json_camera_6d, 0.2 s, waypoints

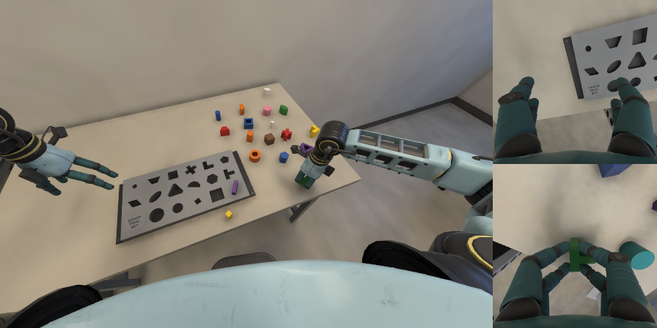R 215 58 596, 0 55 83, 65 -63 42, 9, tips 19 -13 130, 19 12 131, -19 12 131, -19 -13 131. L -436 50 443, 0 55 83, 99 -10 7, 112, tips 19 66 131, 19 -66 131, -19 -66 131, -19 66 131. Base. Camera 562, 0 -55 -83
{"right": {"position": [0.215, 0.058, 0.596], "rotation": [-0.757, -0.544, 0.362, 0.654, -0.630, 0.419], "gripper": 0.009, "thumb": [0.019, -0.013, 0.130], "index": [0.019, 0.012, 0.131], "middle": [-0.019, 0.012, 0.131], "ring": [-0.019, -0.013, 0.131]}, "left": {"position": [-0.436, 0.050, 0.443], "rotation": [-0.125, -0.826, 0.549, 0.992, -0.104, 0.070], "gripper": 0.112, "thumb": [0.019, 0.066, 0.131], "index": [0.019, -0.066, 0.131], "middle": [-0.019, -0.066, 0.131], "ring": [-0.019, 0.066, 0.131]}, "base": [0.000, 0.000, 0.000]}

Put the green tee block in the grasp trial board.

{"right": {"position": [0.210, 0.046, 0.579], "rotation": [-0.757, -0.545, 0.362, 0.654, -0.630, 0.419], "gripper": 0.000, "thumb": [0.019, -0.004, 0.127], "index": [0.019, -0.003, 0.124], "middle": [-0.019, -0.003, 0.124], "ring": [-0.019, 0.002, 0.124]}, "left": {"position": [-0.436, 0.050, 0.443], "rotation": [-0.126, -0.827, 0.548, 0.992, -0.104, 0.071], "gripper": 0.112, "thumb": [0.019, 0.066, 0.131], "index": [0.019, -0.066, 0.131], "middle": [-0.019, -0.066, 0.131], "ring": [-0.019, 0.066, 0.131]}, "base": [0.000, 0.000, 0.000]}
